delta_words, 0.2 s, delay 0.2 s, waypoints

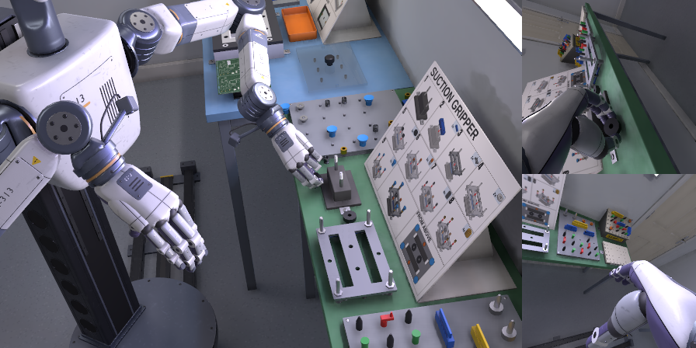R -203 626 605, 0 100 0, 89 0 -45, 96, tips 15 -12 123, 21 106 124, 4 106 125, -13 107 122, -28 104 102. L 36 915 1061, 59 81 5, -16 6 98, 22, tips 16 -29 124, 23 -66 125, 6 -65 125, -9 -40 61, -20 -40 55. Base. Camera 1754, -6 64 76, 100 10 0

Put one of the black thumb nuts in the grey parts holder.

R right 0i500500500m500500500r500500500 L left 2 up 14 tipaway 1 ccw 1 close 15t500489497i499507499m499508497r499500497l500500498 B500500500
